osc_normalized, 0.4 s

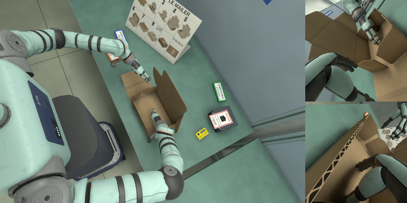R 453 -92 12, 18 1 -98, 13 99 3, 81, tips 12 -10 103, 18 88 105, 4 88 105. L 475 146 98, 30 -14 -94, -35 90 -25, 72, tips 12 3 105, 18 -82 106, 4 -81 105. Base. Camera 231 -233 971, 25 24 -94, 89 -44 12

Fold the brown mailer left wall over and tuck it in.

[0.000, 0.000, 0.000, 0.000, 0.000, 0.000, -0.75, -0.013, -0.017, -0.005, -0.001, -0.021, 0.008, -0.005, -0.016, -0.009, -0.018, -0.048, -0.193, 0.000, 0.000, 0.000, -0.78, 0.000, 0.000, 0.000, 0.000, 0.000, 0.000, 0.000, 0.000, 0.000, 0.000, 0.000, 0.000]
